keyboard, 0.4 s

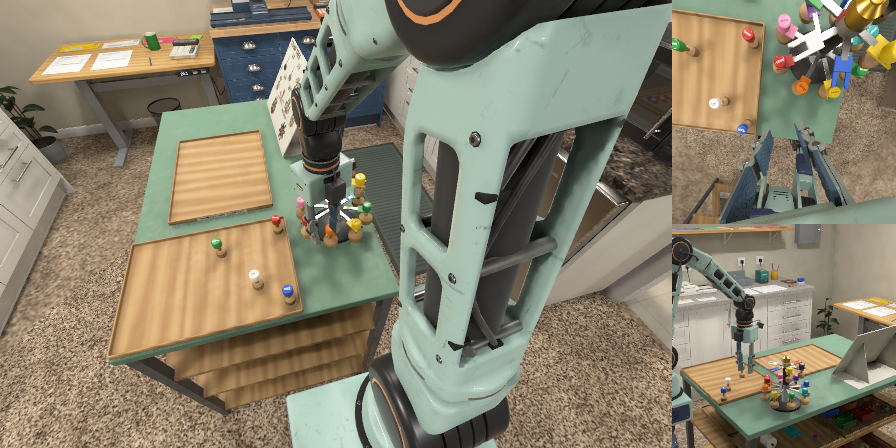R -25 504 409, 0 100 1, 79 -1 61, 40. Base. Head -15 50. Camera 703, 0 77 64, 100 0 0

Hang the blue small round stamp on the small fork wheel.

> a60 f28 s50 e13
